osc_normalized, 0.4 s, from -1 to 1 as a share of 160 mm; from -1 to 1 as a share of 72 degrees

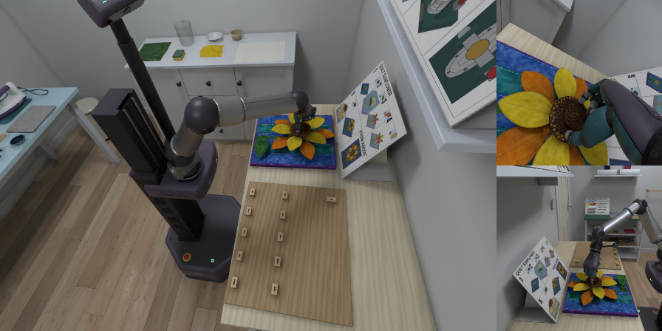R 521 230 104, 0 -2 -100, 27 96 -2, 38, tips 15 10 125, 15 83 125, 7 43 74, -9 40 65, -22 39 59. Base. Camera 514 -606 883, -18 60 -78, 98 16 -11

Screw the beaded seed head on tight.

[-0.006, -0.005, -0.018, 0.003, 0.004, 0.627, 0.21, 0.000, 0.000, 0.000, 0.000, 0.000, 0.000, 0.000, 0.000, 0.000, 0.000, 0.000, 0.000, 0.000, 0.000, 0.000, 0.000, 0.000, 0.000]
